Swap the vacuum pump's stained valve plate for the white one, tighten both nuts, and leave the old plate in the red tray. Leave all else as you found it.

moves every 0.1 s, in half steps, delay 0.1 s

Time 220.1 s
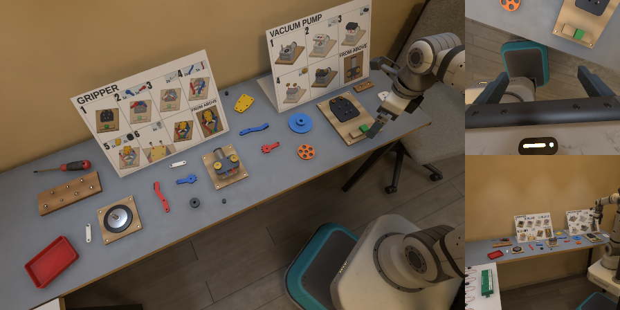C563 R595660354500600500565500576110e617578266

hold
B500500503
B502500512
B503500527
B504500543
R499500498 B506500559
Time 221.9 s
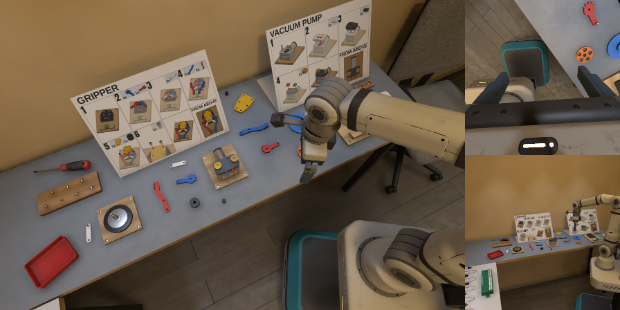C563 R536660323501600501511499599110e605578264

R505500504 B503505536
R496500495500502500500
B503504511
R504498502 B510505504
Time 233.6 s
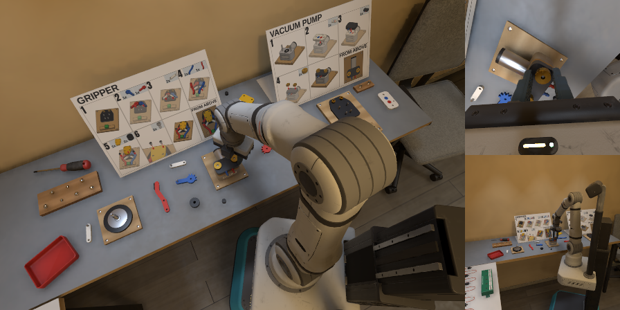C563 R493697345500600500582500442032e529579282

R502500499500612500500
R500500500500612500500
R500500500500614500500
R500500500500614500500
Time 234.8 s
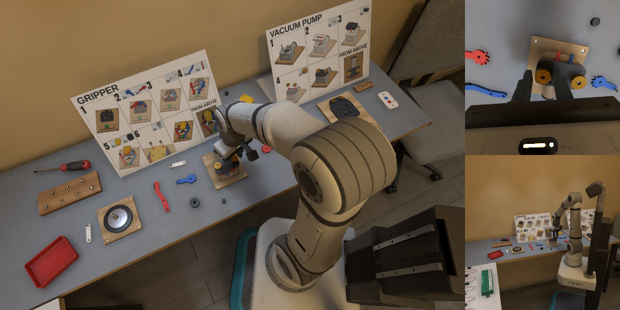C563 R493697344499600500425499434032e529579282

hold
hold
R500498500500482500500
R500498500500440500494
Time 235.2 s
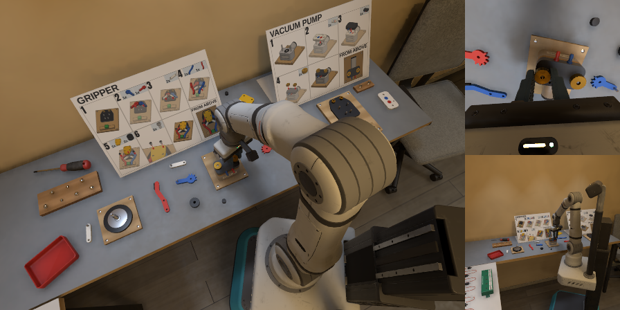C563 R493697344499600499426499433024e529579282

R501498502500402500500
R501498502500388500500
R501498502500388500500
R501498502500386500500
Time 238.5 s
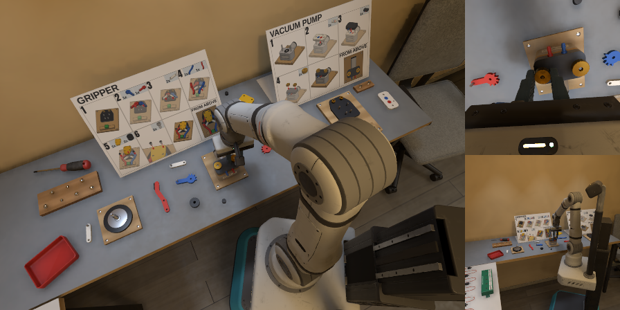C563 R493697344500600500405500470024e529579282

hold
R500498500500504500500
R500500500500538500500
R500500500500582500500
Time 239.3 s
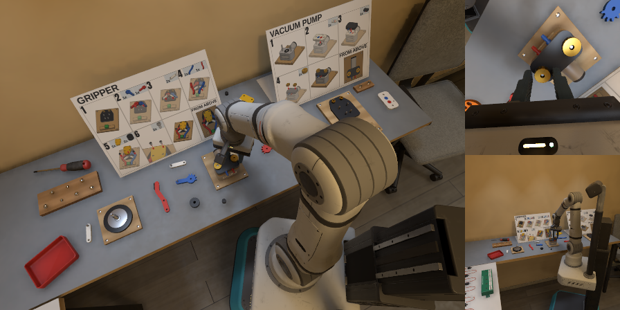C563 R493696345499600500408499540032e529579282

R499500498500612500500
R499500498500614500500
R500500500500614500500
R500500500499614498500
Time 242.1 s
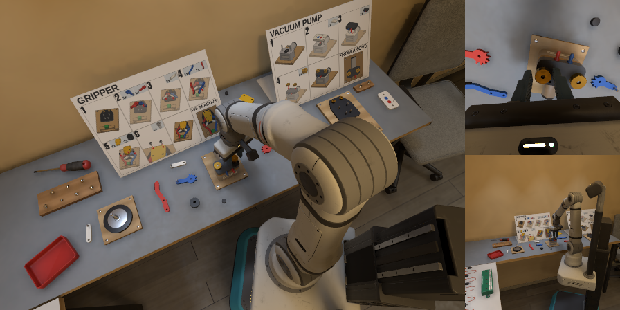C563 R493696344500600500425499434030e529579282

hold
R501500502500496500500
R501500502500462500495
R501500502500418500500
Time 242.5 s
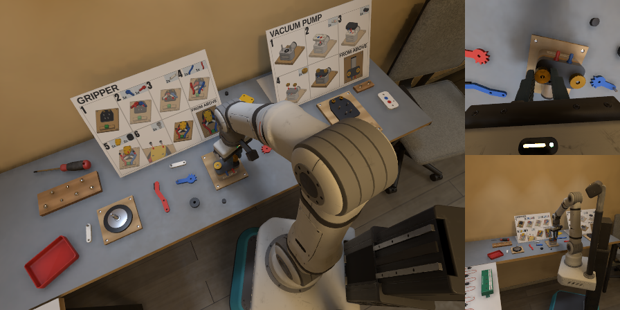C563 R493696344500600500426499433024e529579282

R501500502500392500500
R501500502500386500500
R501500502500386500500
R501500502500386500500
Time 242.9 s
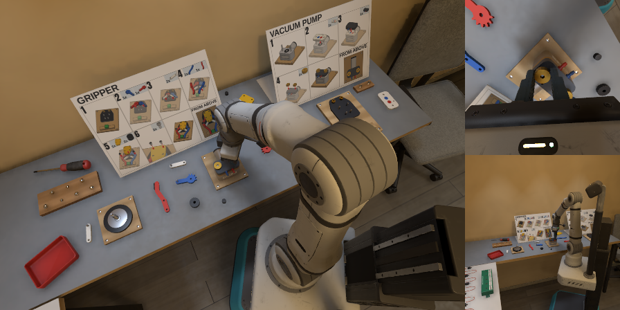C563 R493696344500600499486499401024e529579282

R501500502500384500500
R501500502500384500500
R501500502500386500500
R501500502500386500500
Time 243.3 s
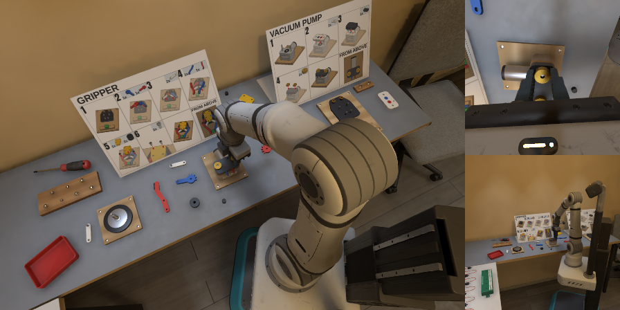C563 R493696344500600499564499423024e529579282

R501500502500384500500
R501500502500384500500
R501500502500386500500
R501500502500386500500
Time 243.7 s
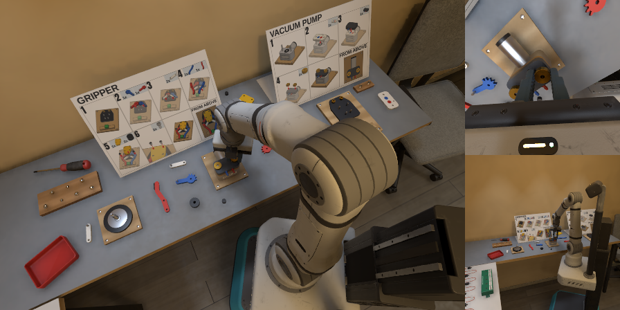C563 R493696345500600500600500496024e529579282

R500500503500384500500
R500500503500384500500
R500500503501386502500
R501500502501386502500
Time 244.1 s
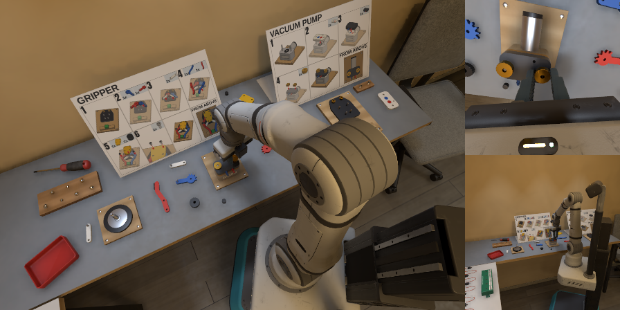C563 R493696345501600500570500572024e529579282

R500500503500384500500
R498500501500384500500
R498500501500386500500
R498500501500386500500
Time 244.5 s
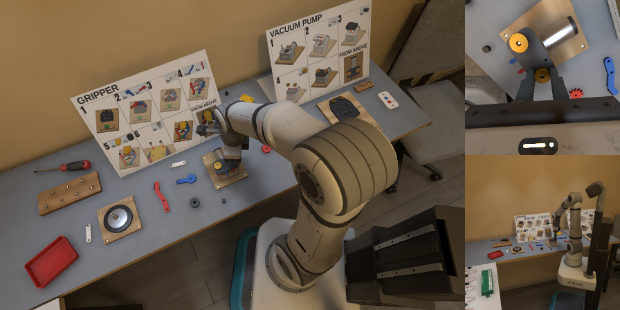C563 R493696345500600500494500600024e529579282

R500500500500386500500
R500500500501386502500
R500500500501386502500
R500500500500386500500
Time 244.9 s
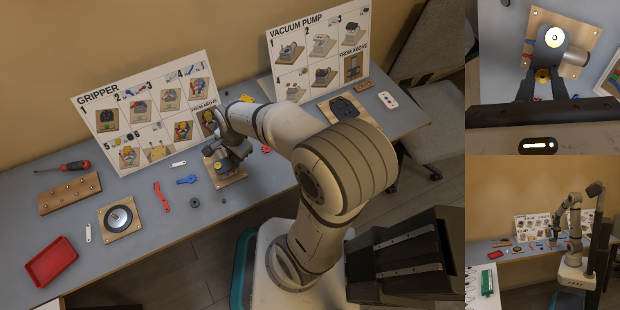C563 R493696345500600500421500562024e529579282

R500500500500386500500
R500500500500390500500
R500500500500424500500
R500500500500468500500
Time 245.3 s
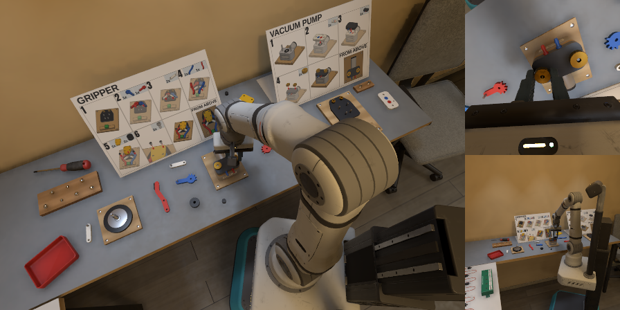C563 R493696344500600500400500493024e529579282

hold
hold
R500500500500500500515
R500500500500500500508
hold
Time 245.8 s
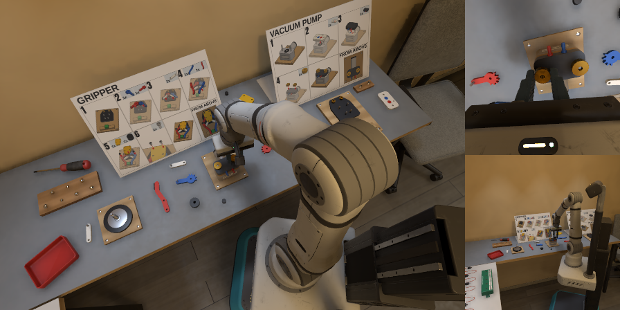C563 R493696344500600500405500470024e529579282

hold
R500500500500518500500
R501500502500560500500
R501500502500596500500
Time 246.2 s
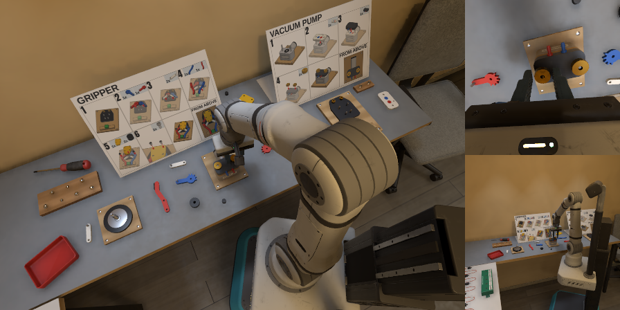C563 R493696344500600500403500475032e529579282

R500498500500612500500
R499498498500614500500
R499500498500614500500
R500500500500614500500
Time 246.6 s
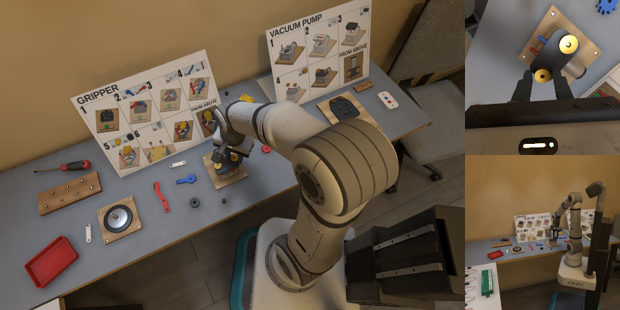C563 R493696345500600500413499549032e529579282

R500500500500612500500
R500500500500612500500
R500500500500614500500
R500500500500614500500
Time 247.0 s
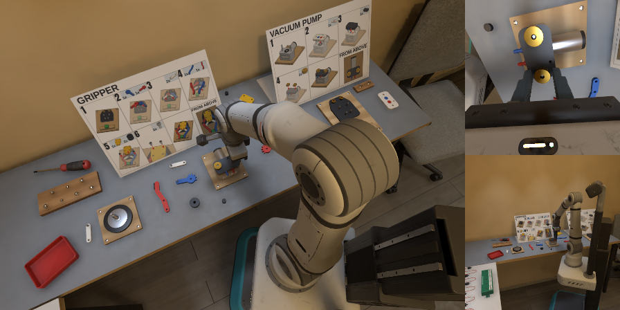C563 R493696345500600501477499597032e529579282

R500498500500614500500
R501498502500614500500
R501500502498612501500
R500500500498612501500
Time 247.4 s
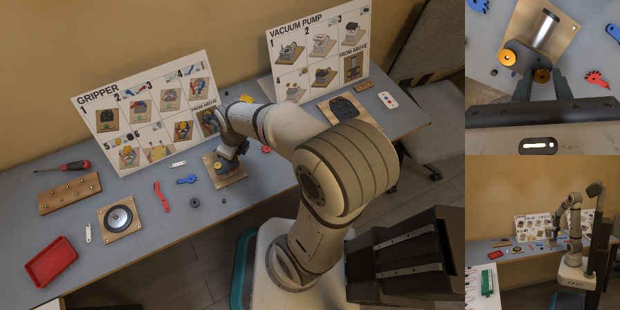C563 R493696345500600501558499582032e529579281

R500500500500614500500
R500500500500614500500
R500500500500614500500
R500500500500612500500
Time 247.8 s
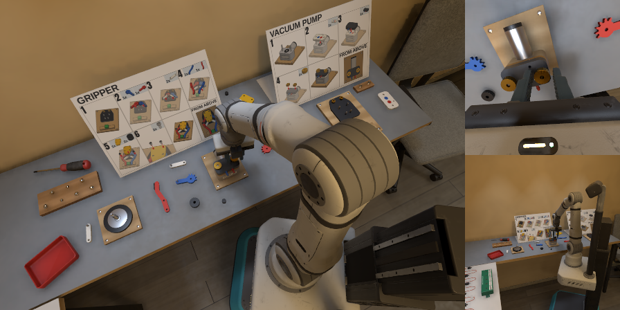C563 R493696345500600500599500512032e529579282

R499500498500612500500
R499500498498614501500
R500500500498614501500
R501500502500614500500
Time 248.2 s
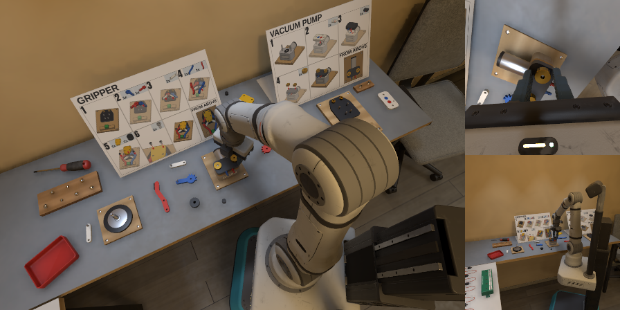C563 R493696345500600500582500443032e529579282

R500500500500612500500
R500500500500612500500
R500498500500614500500
R500498500500614500500
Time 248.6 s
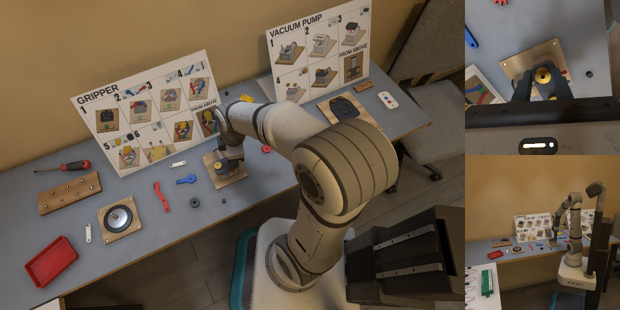C563 R493696344500600499503499400032e529579282

R500500500500614500500
R500502500500596500500
R500500500500552500500
R500500500500516500500
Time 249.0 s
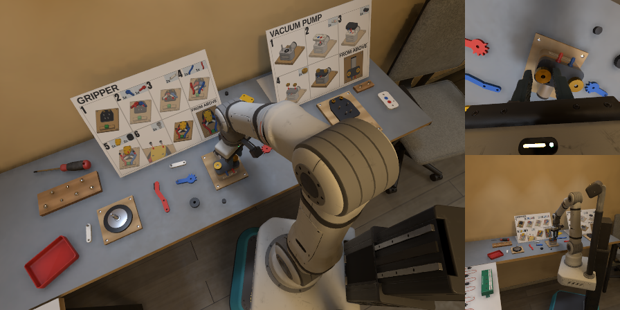C563 R493696345499600500430499428032e529579282

hold
R500500500500500500488
hold
hold
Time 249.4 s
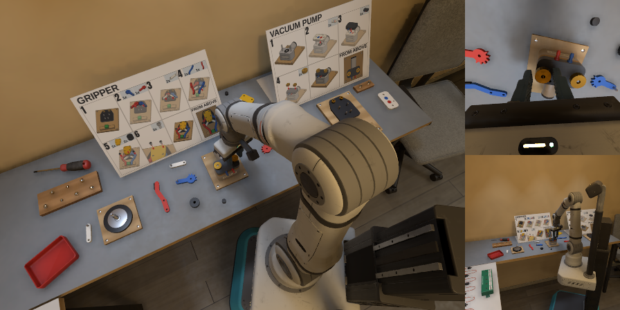C563 R493696345499600500425499434032e529579282

hold
hold
hold
R501500502500482500495
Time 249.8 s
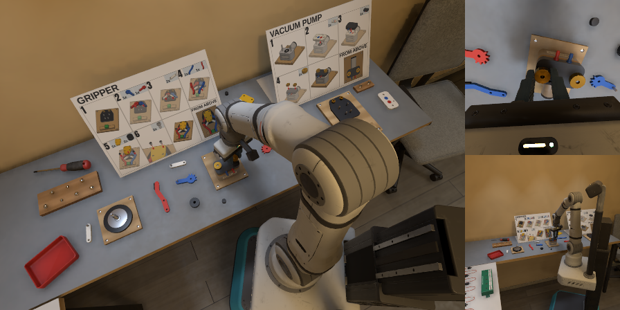C563 R493696344499600500425499434024e529579282

R501500502500440500500
R501500502502402499500
R501500502502388499500
R501500502500386500500
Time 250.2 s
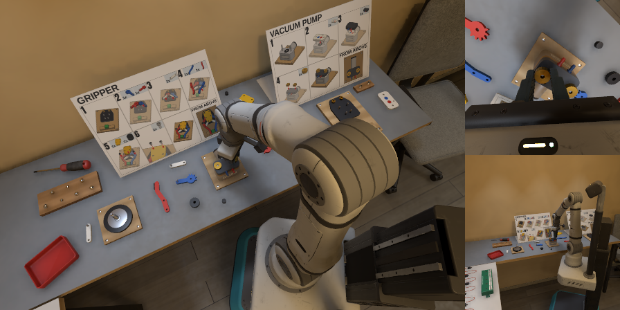C563 R493696344499600500466500406024e529579282

R501500502500386500500
R501500502500384500500
R501500502500384500500
R501500502502386499500
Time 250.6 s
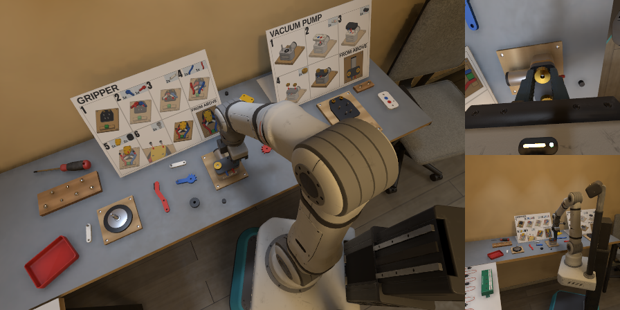C563 R493696344500600499547499412024e529579282

R501500502502386499500
R501500502500384500500
R501498502500384500500
R501498502500386500500
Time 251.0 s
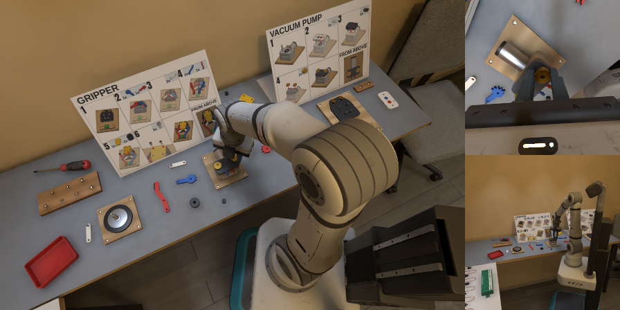C563 R493696344500600499597500476024e529579282

R501498502500386500500
R501498502500386500500
R500498503501386502500
R500498503501384502500
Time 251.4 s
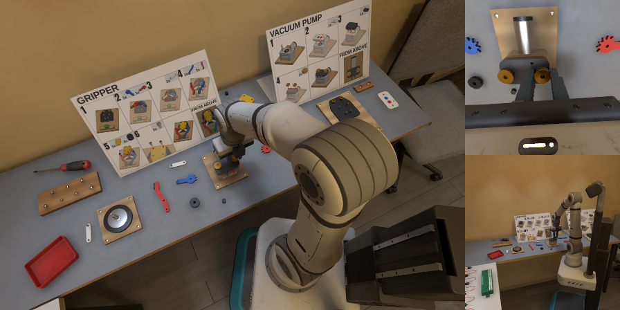C563 R493696345501600500583500555024e529579282

R500498503500384500500
R500498503500386500500
R500498503500386500500
R500498503501386502500
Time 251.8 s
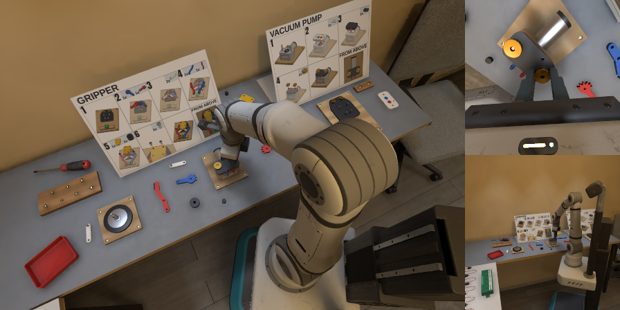C563 R493696345500600500515500599024e529579282

R498498501501386502500
R498498501501386502500
R498498501500386500500
R498498501500386500500
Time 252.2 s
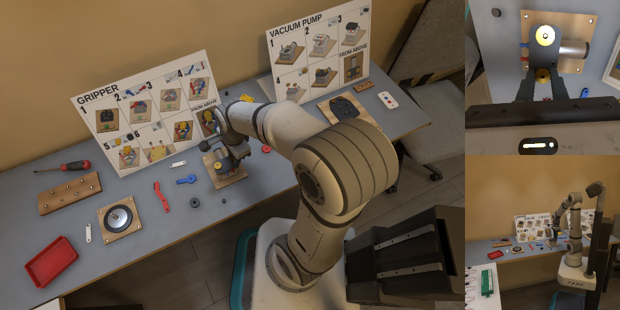C563 R493696345500600500444500583024e529579282

R498498501501386502500
R500498500501386502500
R501498502501386502500
R501498502501404502500
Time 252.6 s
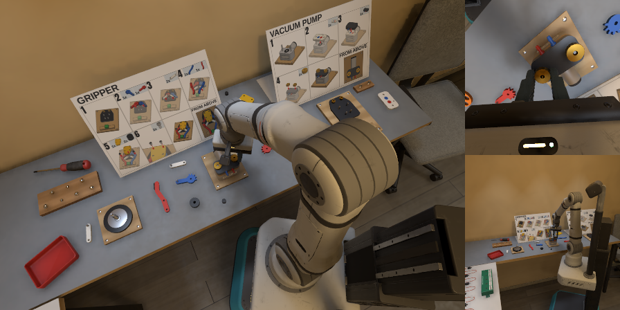C563 R493696344500600500400500504024e529579282

R501498502500446500500
hold
hold
R501498502500502500515
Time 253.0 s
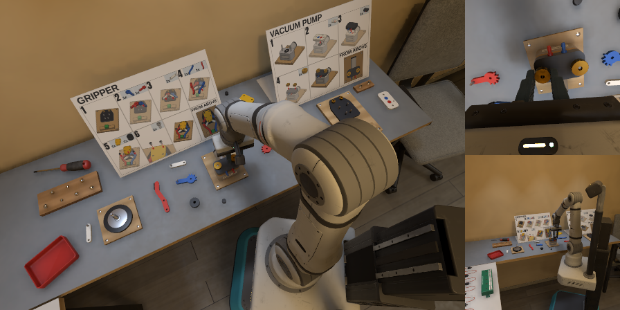C563 R493696344500600500405500469024e529579282

R501498502500502500508
hold
hold
R499500498500504500500
R499500498500538500500
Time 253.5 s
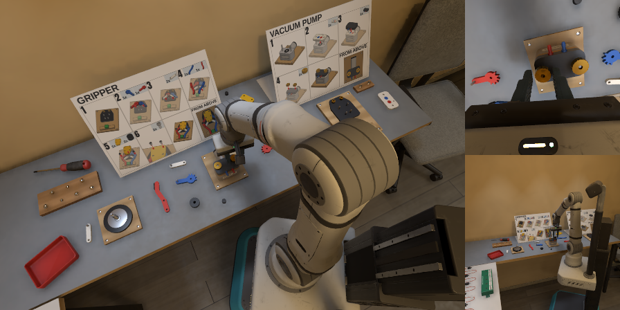C563 R493695345500600500405500470032e529579282

R500500500500582500500
R500500500500606500500
R500500500500612500500
R500500500500614500500
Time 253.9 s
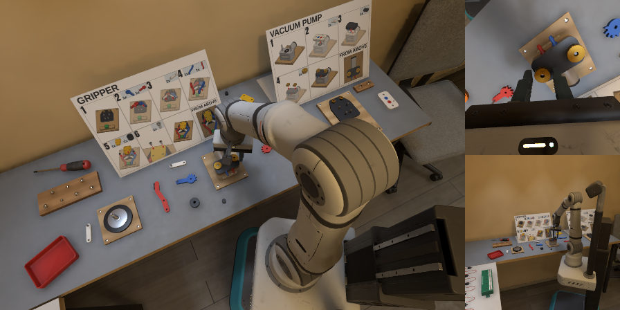C563 R493696345499600500402499519032e529579282

R501500502500614500500
R500500500500612500500
R500500500500612500500
R500500500499614498500
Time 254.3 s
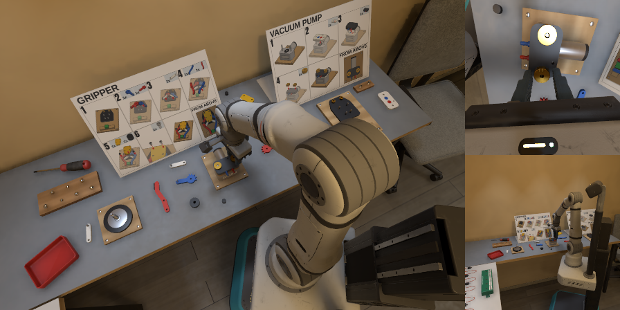C563 R493696345499600500448499586032e529579282

R500500500499614498500
R500500500500614500500
R500500500500614500500
R500500500500614500500
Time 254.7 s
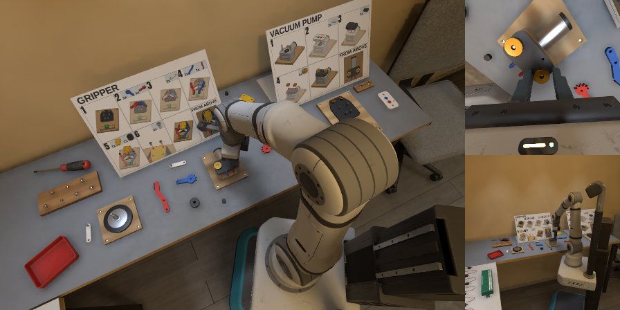C563 R493696345500600500529500596032e529579282

R500500500500612500500
R500498500500612500500
R500498500500614500500
R500500500500614500500
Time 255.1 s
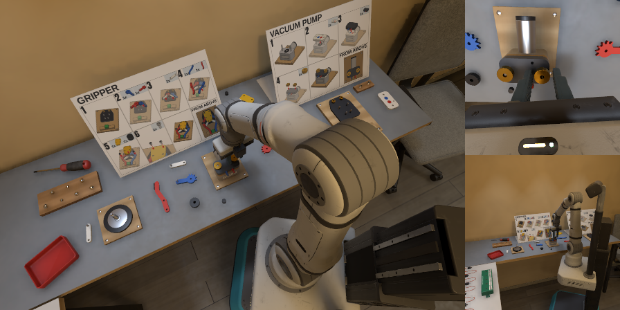C563 R493696345500600500585500552032e529579282

R500500500500614500500
R500500500500614500500
R500500500500612500500
R499500498500612500500
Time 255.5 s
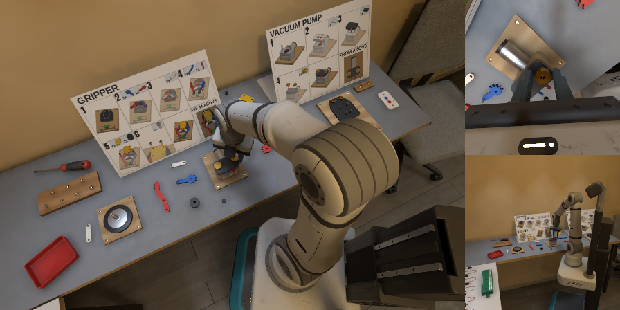C563 R493696345501600500592499461032e529579282

R499500498500614500500
R500500500500614500500
R500500500500614500500
R500500500500614500500
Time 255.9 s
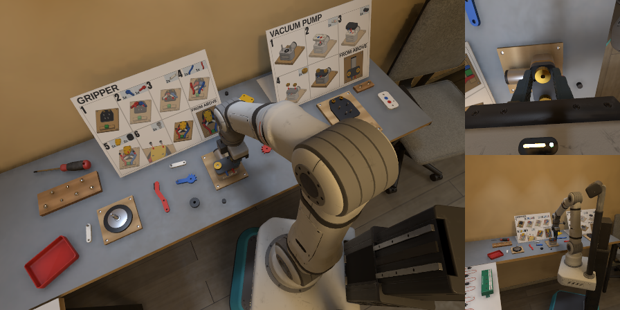C563 R493696344500600499533499406032e529579282

R500498500500612500500
R500498500500612500500
R500500500500610500500
R500502500500576500500
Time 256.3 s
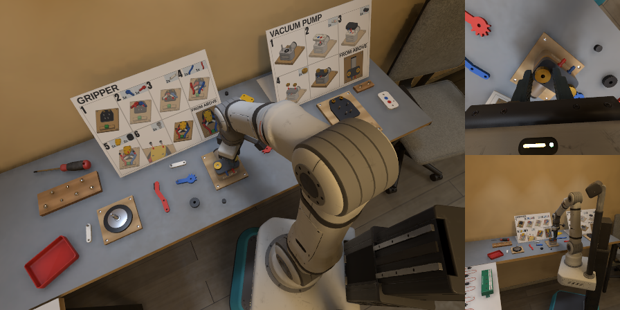C563 R493695344500600499452499412032e529579282

R500500500502532499500
hold
R500500500500500500489
hold
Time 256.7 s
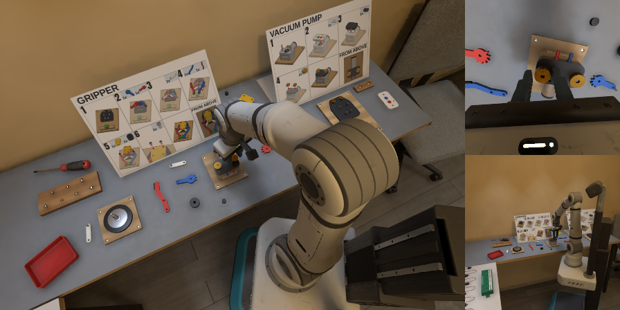C563 R493696344500600500425500434032e529579282

hold
R500498500500500500495
R500498500500496500500
R500498500500462500500
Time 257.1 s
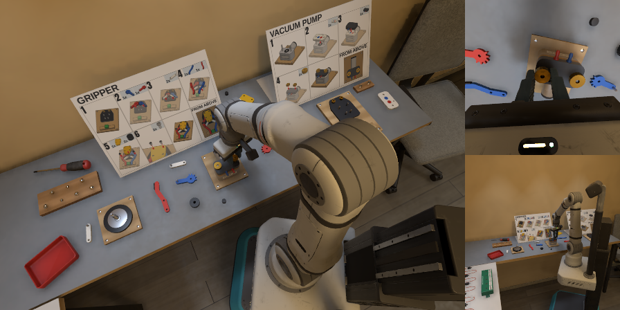C563 R493696344500600499425499434024e529579282

R501498502500420500500
R501498502500398500500
R501498502500392500500
R501498502500390500500
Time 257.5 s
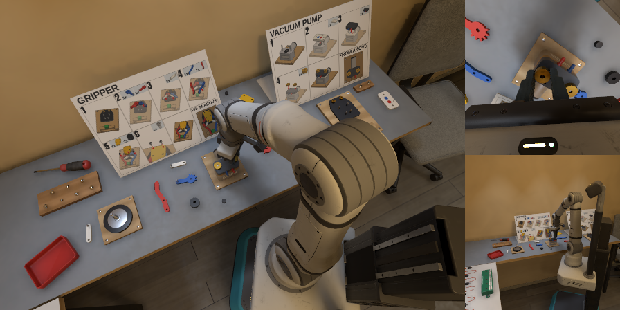C563 R493696344500600499464499407024e529579282

R501498502500390500500
R501498502500390500500
R501498502500390500500
R502498503500390500500
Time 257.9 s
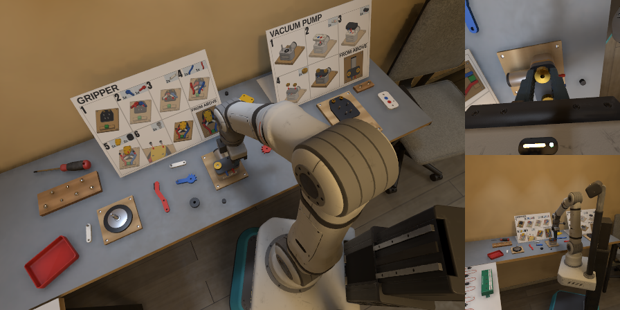C563 R493696344500600499543499410024e529579282

R502498503500390500500
R502498503500390500500
R501498504500390500500
R501498504500390500500
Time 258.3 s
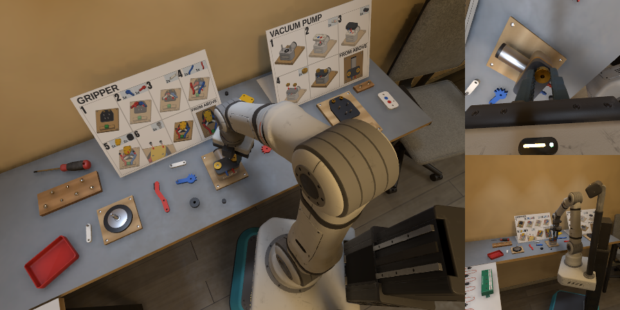C563 R493696344500600500595499469024e529579282

R500498503500390500500
R500498503501390502500
R500498503501390502500
R500498503501390502500
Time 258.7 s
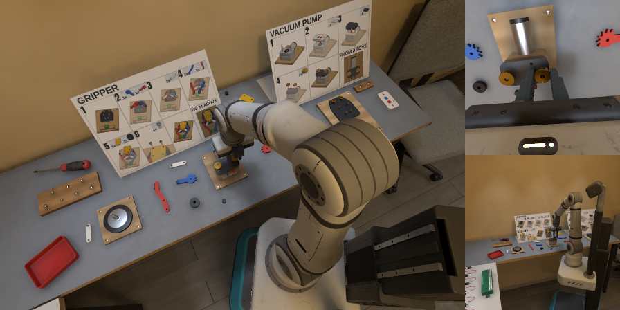C563 R493696345500600500588500548024e529579282

R500498503500390500500
R500498503500390500500
R500498503501390502500
R500498503501390502500
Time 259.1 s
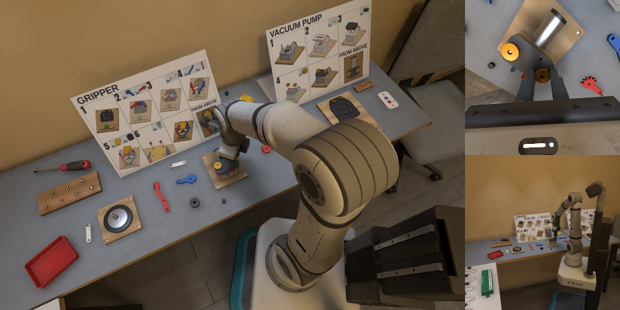C563 R493696345501600500526500597024e529579282

R498498501500390500500
R498500501500390500500
R500500500501394502500
R500498500501426502500
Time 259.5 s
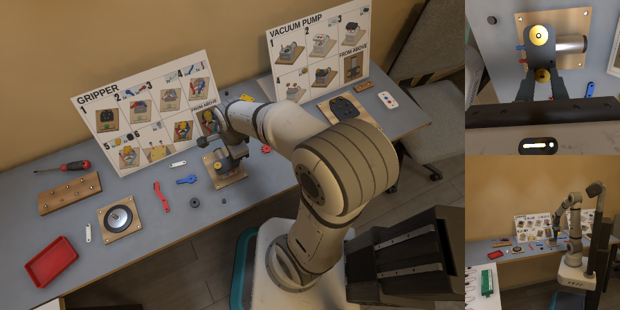C563 R493695345500600500448500585024e529579282

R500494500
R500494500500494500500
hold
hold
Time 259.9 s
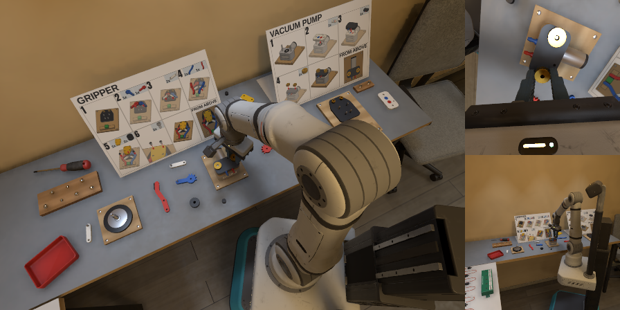C563 R493695345499600500423499564024e529579281

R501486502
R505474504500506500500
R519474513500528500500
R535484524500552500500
